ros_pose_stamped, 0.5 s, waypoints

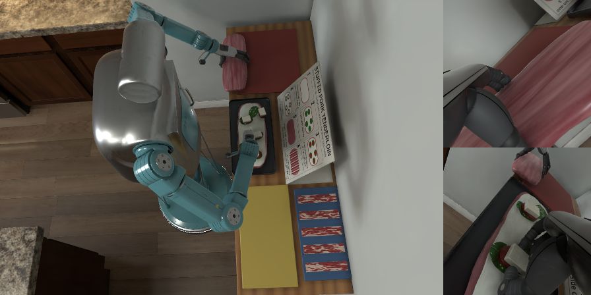R 334 -18 886, 0 0 -100, 20 98 0, 16, tips 17 25 107, 17 67 108, 6 45 63. L 332 430 862, 27 -6 -96, -95 16 -28, 96, tips 16 21 118, 22 -111 121, 2 -106 122. Base. Camera 288 -636 2367, -4 39 -92, 99 -11 -9
right_pose: {position: {x: 0.3339, y: -0.0182, z: 0.8858}, orientation: {x: 0.101, y: 0.995, z: 0.002, w: 0.001}}
right_gripper: {position: 0.0163}
right_thumb: {thumb_x: 0.0172, thumb_y: 0.0247, thumb_z: 0.1067}
right_index: {index_x: 0.0172, index_y: 0.0673, index_z: 0.1079}
right_middle: {middle_x: 0.0063, middle_y: 0.0447, middle_z: 0.0632}
left_pose: {position: {x: 0.3322, y: 0.4299, z: 0.8619}, orientation: {x: -0.639, y: 0.757, z: -0.111, w: 0.086}}
left_gripper: {position: 0.0960}
left_thumb: {thumb_x: 0.0163, thumb_y: 0.0208, thumb_z: 0.1177}
left_index: {index_x: 0.0219, index_y: -0.1112, index_z: 0.1207}
left_middle: {middle_x: 0.0022, middle_y: -0.1063, middle_z: 0.1217}
base: {forward: 0.0000, left: 0.0000, turn_left: 0.000}

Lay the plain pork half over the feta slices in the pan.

right_pose: {position: {x: 0.3368, y: -0.0195, z: 0.8838}, orientation: {x: 0.102, y: 0.995, z: 0.001, w: 0.001}}
right_gripper: {position: 0.0013}
right_thumb: {thumb_x: 0.0171, thumb_y: 0.0288, thumb_z: 0.1051}
right_index: {index_x: 0.0181, index_y: 0.0610, index_z: 0.1056}
left_pose: {position: {x: 0.3321, y: 0.4297, z: 0.8636}, orientation: {x: -0.639, y: 0.757, z: -0.110, w: 0.086}}
left_thumb: {thumb_x: 0.0140, thumb_y: 0.0162, thumb_z: 0.1192}
left_index: {index_x: 0.0221, index_y: -0.1079, index_z: 0.1220}
left_middle: {middle_x: 0.0026, middle_y: -0.0937, middle_z: 0.1223}
base: {forward: -0.0001, left: -0.0002, turn_left: 0.000}
